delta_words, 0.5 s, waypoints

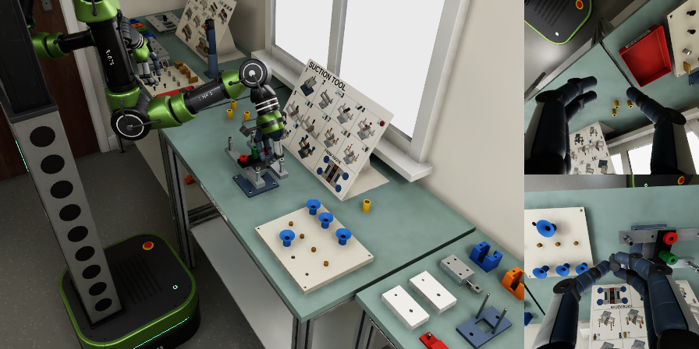R 16 776 1027, -1 100 4, -54 -4 84, 3, tips 0 -9 144, 12 13 146, -12 9 146. L -383 782 1511, 24 97 10, 17 -14 98, 42, tips 0 30 145, 12 -29 146, -12 -29 146. Base. Camera 970, 0 63 78, 100 1 0

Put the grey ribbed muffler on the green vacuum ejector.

R left 42 up 4 away 116 tipaway 1 ccw 1 tipleft 1 close 3t500510496i500488495m500494498 L right 0 tipaway 0 open 1t500500500i500501500m500501500 B500500500
